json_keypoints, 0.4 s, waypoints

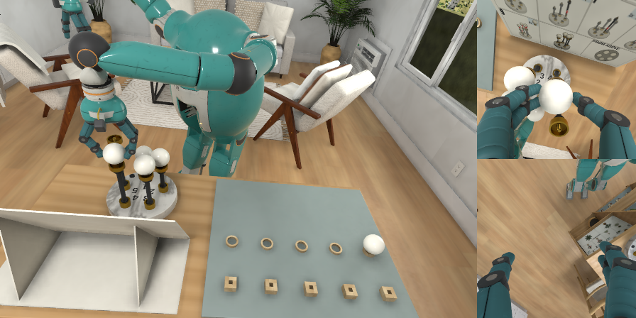R 353 -305 326, 0 0 -100, 0 100 0, 126, tips 0 -75 146, 12 74 147, -12 74 147. L 567 190 221, 0 0 -100, 76 -65 0, 43, tips 0 30 145, 12 -30 147, -12 -29 146. Base. Camera 833 721 646, -66 -43 -62, -60 79 10
{"right": {"points": [352.5, -304.9, 445.7, 352.7, -377.7, 325.6, 352.9, -231.6, 325.9], "thumb": [0.0, -74.9, 145.6], "index": [11.5, 73.7, 146.7], "middle": [-11.5, 73.7, 146.7]}, "left": {"points": [567.3, 190.6, 340.7, 591.1, 170.1, 220.7, 543.2, 210.7, 220.7], "thumb": [0.0, 30.3, 144.8], "index": [11.5, -30.1, 146.5], "middle": [-11.5, -29.3, 146.2]}, "base": [0.0, 0.0, 0.000]}

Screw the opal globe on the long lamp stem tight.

{"right": {"points": [351.8, -305.2, 445.0, 352.0, -378.0, 324.9, 352.2, -231.9, 325.2]}, "left": {"points": [567.9, 190.4, 341.0, 567.4, 166.4, 221.0, 567.1, 214.7, 221.0], "thumb": [0.0, 10.1, 139.0], "index": [11.5, -13.3, 142.4], "middle": [-11.5, -13.6, 142.2]}, "base": [0.1, -0.2, 0.000]}
